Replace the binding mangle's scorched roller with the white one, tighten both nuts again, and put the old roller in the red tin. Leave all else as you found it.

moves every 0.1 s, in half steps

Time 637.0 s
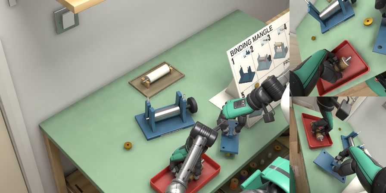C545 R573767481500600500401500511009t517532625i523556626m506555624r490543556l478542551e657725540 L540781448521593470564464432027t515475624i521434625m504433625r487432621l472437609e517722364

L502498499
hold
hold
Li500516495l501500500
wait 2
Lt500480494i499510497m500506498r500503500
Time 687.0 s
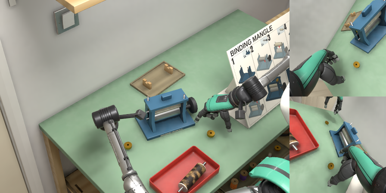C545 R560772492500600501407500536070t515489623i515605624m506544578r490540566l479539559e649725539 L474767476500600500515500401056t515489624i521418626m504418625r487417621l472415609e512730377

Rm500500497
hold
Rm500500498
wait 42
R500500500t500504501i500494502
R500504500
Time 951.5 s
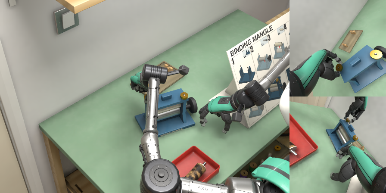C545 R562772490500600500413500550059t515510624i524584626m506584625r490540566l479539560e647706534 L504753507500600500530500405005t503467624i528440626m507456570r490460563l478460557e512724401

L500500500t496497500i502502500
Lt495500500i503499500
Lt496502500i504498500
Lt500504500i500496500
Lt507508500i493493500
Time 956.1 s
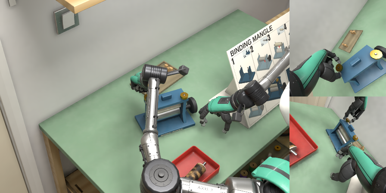C545 R562772490500600500413500550059t515510624i524584626m506584625r490540566l479539560e647706534 L504753507500600500530500405016t510475625i520431626m507456570r490460563l478460557e512724401

Lt510499499i492502499
Lt504492498i498509498
Lt501486497i501514497
Lt498487498i502513498
Lt498488498i502513497
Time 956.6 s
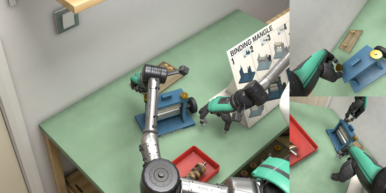C545 R562772490500600500413500550059t515510624i524584626m506584625r490540566l479539560e647706534 L504753507500600500530500405012t515472624i516435626m507456570r490460563l478460557e512724401

Lt497488498i503513497
Lt497487497i504513496
Lt496486497i505514496
Lt495485497i504514496
Lt496484497i503515496
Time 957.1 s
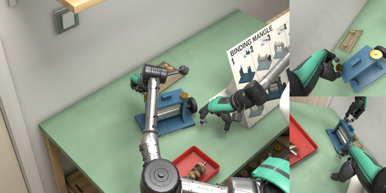C545 R562772490500600500413500550059t515510624i524584626m506584625r490540566l479539560e647706534 L504753507500600500530500405009t508470625i523437626m507456570r490460563l478460557e512724401

Lt498484498i502515496
Lt501484498i501515496
Lt497497500i503503500
Lt496500500i503500500
Lt496502500i504498500
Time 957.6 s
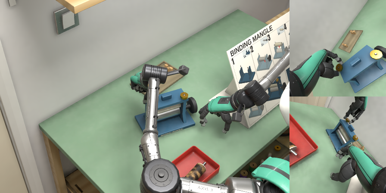C545 R562772490500600500413500550059t515510624i524584626m506584625r490540566l479539560e647706534 L504753507500600500530500405004t499467625i530440626m507456570r490460563l478460557e512724401

Lt499503500i501497500
Lt506507500i495493500
Lt513508500i487492500
Lt516507500i484494500
Lt512502499i489499499
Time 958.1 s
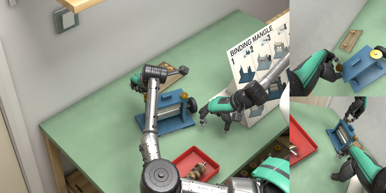C545 R562772490500600500413500550059t515510624i524584626m506584625r490540566l479539560e647706534 L504753507500600500530500405017t513475625i517431626m507456570r490460563l478460557e512724401

Lt506495499i496506499
Lt502488498i501512498
Lt501486497i502514497
Lt498488497
Lt497488497i502513497
Lt496488497i503513496
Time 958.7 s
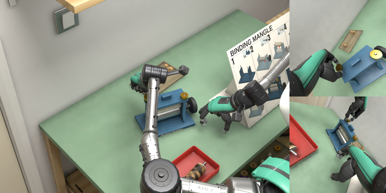C545 R562772490500600500413500550059t515510624i524584626m506584625r490540566l479539560e647706534 L504753507500600500530500405011t515472624i515435626m507456570r490460563l478460557e512724401

Lt496487497i505513496
Lt495486497i505514496
Lt496485498i505514497
Lt498484498i503515497
Lt499484498i501515496
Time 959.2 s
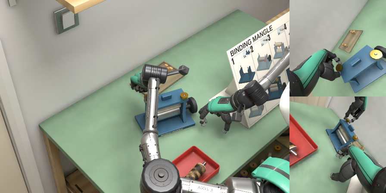C545 R562772490500600500413500550059t515510624i524584626m506584625r490540566l479539560e647706534 L504753507500600500530500405007t505469625i525438626m507456570r490460563l478460557e512724401

Li499514496
Lt496499500i503502500
Lt495502500i504499500
Lt497503500i503497500
Lt503506500i498494500
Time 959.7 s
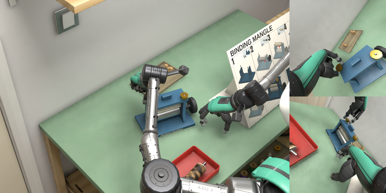C545 R562772490500600500413500550059t515510624i524584626m506584625r490540566l479539560e647706534 L504753507500600500530500405005t498468624i531440626m507456570r490460563l478460557e512724401

L500500500t510508500i490492500
Lt516508500i485493500
Lt514504499i487497499
Lt508498499i493503499
Lt504491498i499510498
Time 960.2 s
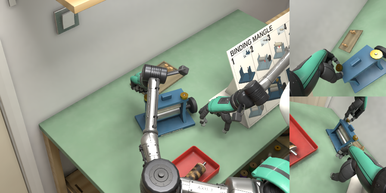C545 R562772490500600500413500550059t515510624i524584626m506584625r490540566l479539560e647706534 L504754507500600500530500405016t516475624i515432625m507456570r490460563l478460557e512724401

Lt501486498i501514498
Lt498488498i502513498
Li502513497
Lt497488497i503513496
Lt496487497i504513496
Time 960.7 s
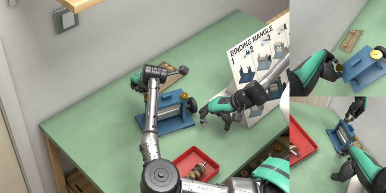C545 R562772490500600500413500550059t515510624i524584626m506584625r490540566l479539560e647706534 L504753507500600500530500405011t514472624i516435626m507456570r490460563l478460557e512724401

Lt495486497i505513496
Lt496485497i505514496
Lt497484497i504515496
Lt499484498i502515496
Lt501484498i500515496
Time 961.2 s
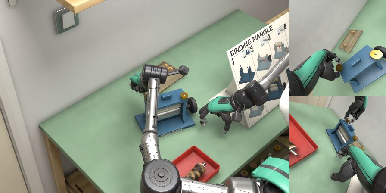C545 R562772490500600500413500550059t515510624i524584626m506584625r490540566l479539560e647706534 L504754507500600500530500405006t504468624i526439626m507456570r490460563l478460557e512724401

Lt497497500i503503500
Lt496501500i504500500
Lt496502500i504498500
Lt500504500i500496500
Lt507507500i493493500
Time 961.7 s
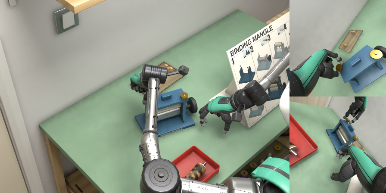C545 R562772490500600500413500550059t515510624i524584626m506584625r490540566l479539560e647706534 L504754507500600500530500405006t498468624i532439626m507456570r490460563l478460557e512724401

Lt514508500i486492500
Lt516506500i486494500
Lt511501499i491500499
Lt505494499i497507499
Lt501488498i500513498
